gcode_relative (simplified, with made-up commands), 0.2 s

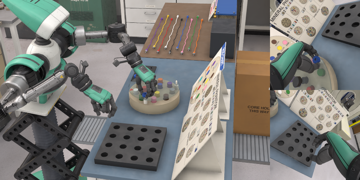R 433 -342 181, 0 0 -100, 100 1 0, 31, tips 15 24 124, 23 70 125, 6 70 125, -10 40 66, -22 39 59. L 540 -49 98, 0 0 -100, -86 51 0, 21, tips 15 -30 124, 24 -65 125, 6 -65 125, -10 -43 56, -22 -42 51. Base. Camera 849 -1539 1039, -20 83 -52, 98 20 -5

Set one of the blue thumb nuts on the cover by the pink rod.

T1 G91 G1 X0.0 Y0.0 Z0.0 A0.0 B0.0 C0.0 S30.2
T2 G91 G1 X-0.2 Y-0.1 Z-1.5 A0.0 B0.0 C0.0 S5.5
